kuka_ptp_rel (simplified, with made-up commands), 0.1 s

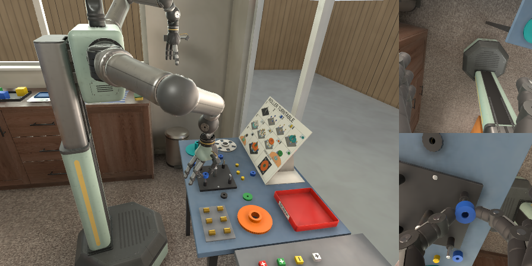R joints 90 68 -116 118 -67 -13 -53, 395 -356 78, 0 -1 -100, -98 -18 0, 21, tips 0 -20 144, 23 82 143, 0 18 146, -23 82 143. L joints 152 47 -129 123 -79 38 -115, 420 269 416, 0 0 -100, 0 -100 0, 126, tips 0 76 145, 23 -74 147, 0 -74 147, -23 -74 147. Torso joints 803. Base. Camera 91 -1064 696, 31 82 -48, 94 -34 4

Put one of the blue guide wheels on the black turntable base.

R: PTP_REL {A1 -0.28, A2 -0.15, A3 -0.07, A4 -0.20, A5 0.30, A6 -0.16, A7 -0.09}
R: GRIP(5.3)
R: SET_index({index_x 0.0, index_y -1.0, index_z 0.6})
R: SET_ring({ring_x 0.0, ring_y -1.0, ring_z 0.6})
